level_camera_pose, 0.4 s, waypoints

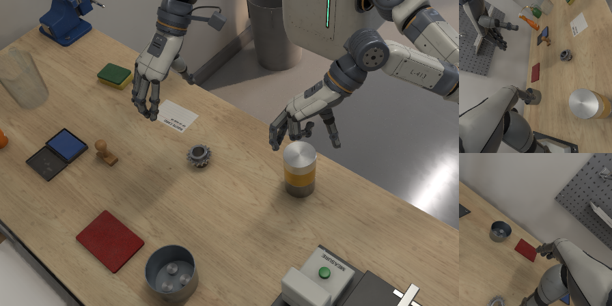R -206 684 682, 0 100 0, -66 0 -75, 96, tips 15 -12 123, 21 106 124, 4 106 125, -13 107 122, -28 104 102. L 60 752 589, -4 93 -37, 99 0 -11, 96, tips 15 12 123, 23 -104 125, 6 -106 126, -10 -41 66, -21 -40 59. Camera 995, -10 79 61, 99 12 0
R449671420500600500434500425096t500500500i500500500m500500500r500500500l500500500 L515688397496593463599500489096t500500500i500500500m500500500r500500500l500500500

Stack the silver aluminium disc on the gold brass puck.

done
